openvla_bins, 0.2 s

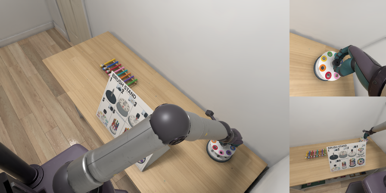R 380 215 967, -2 61 79, 93 -27 23, 18, tips 14 31 123, 24 66 125, 6 63 125, -10 42 56, -22 41 51. Base. Camera 1836, 0 -62 -79

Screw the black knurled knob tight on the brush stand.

128 128 128 128 168 180 10 128 128 128 128 127 128 128 128 128 128 129 127 128 129 127 128 128 128
